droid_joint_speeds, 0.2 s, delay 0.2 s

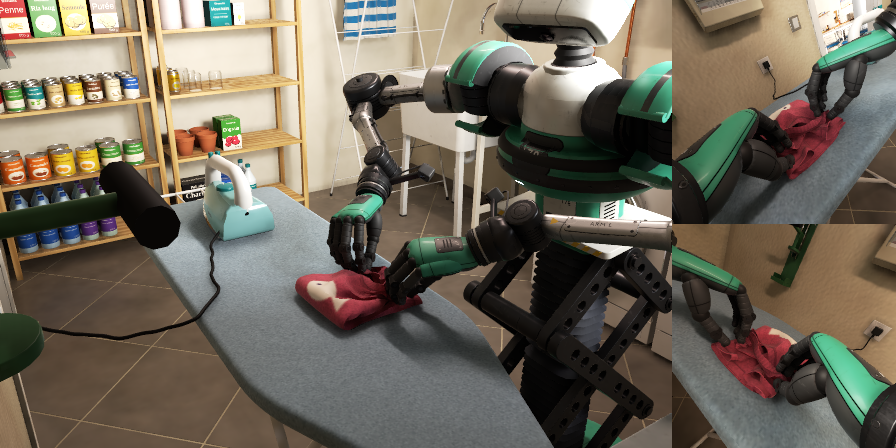R joints 79 68 -95 134 15 -33 81, 450 -64 909, 24 40 -88, 84 37 39, 9, tips 15 35 124, 21 60 125, 4 60 125, -12 58 122, -28 60 109. L joints 83 65 -99 135 14 -36 85, 439 46 910, 22 -41 -89, -85 38 -38, 10, tips 15 -35 124, 21 -60 125, 4 -60 125, -12 -60 121, -28 -61 109. Torso joints 238. Base. Camera 963 750 1388, -45 -80 -38, -87 50 -2

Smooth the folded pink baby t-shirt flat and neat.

[0.32, -0.10, -0.10, -0.07, 0.77, -0.18, -0.45, 0.76, 0.000, 0.000, 0.000, 0.000, 0.000, 0.000, 0.000, 0.000, 0.000, 0.000, 0.000, 0.000, 0.000, 0.000, 0.000, 0.34, -0.11, -0.10, -0.07, 0.81, -0.15, -0.45, 0.75, 0.000, 0.000, 0.000, 0.000, 0.000, 0.000, 0.000, 0.000, 0.000, 0.000, 0.000, 0.000, 0.000, 0.000, 0.000, 0.000, 0.000, 0.000, 0.00]
